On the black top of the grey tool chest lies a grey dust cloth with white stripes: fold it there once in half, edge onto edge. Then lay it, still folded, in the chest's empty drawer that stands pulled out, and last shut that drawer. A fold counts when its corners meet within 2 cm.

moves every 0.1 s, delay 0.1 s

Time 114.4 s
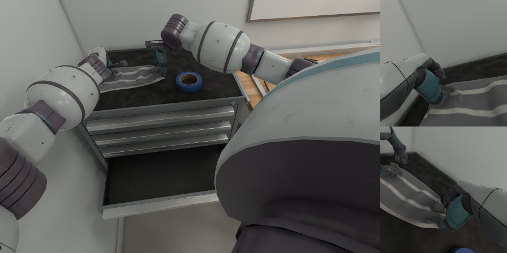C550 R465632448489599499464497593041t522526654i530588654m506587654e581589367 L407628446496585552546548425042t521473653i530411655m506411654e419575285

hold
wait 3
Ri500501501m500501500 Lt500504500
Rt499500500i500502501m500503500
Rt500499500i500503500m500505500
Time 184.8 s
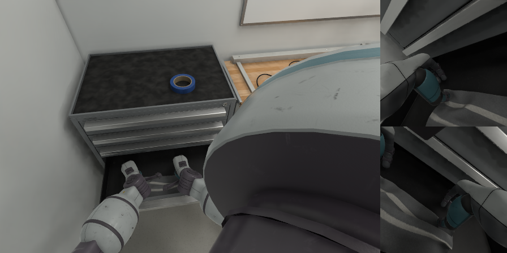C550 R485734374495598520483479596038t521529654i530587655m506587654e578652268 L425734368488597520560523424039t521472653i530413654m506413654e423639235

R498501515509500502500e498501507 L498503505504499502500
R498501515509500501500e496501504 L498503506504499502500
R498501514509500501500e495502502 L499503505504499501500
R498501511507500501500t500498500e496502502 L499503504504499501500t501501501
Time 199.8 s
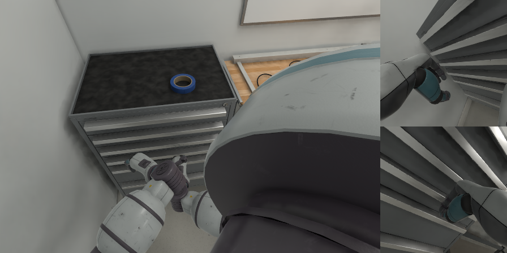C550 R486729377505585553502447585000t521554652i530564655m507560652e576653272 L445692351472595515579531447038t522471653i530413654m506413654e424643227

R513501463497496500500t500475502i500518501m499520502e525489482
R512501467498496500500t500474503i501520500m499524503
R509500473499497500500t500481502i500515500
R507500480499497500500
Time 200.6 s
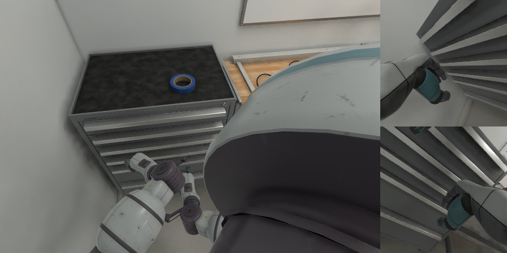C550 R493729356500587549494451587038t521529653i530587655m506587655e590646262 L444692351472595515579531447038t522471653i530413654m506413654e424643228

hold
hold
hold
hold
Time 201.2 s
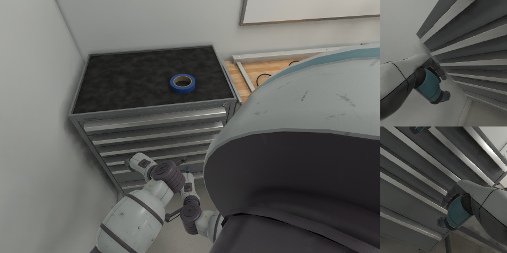C550 R493729356500587549494451587038t521529653i530587655m506587655e590646262 L444692351472595515579531447038t522471653i530413654m506413654e424643228

done
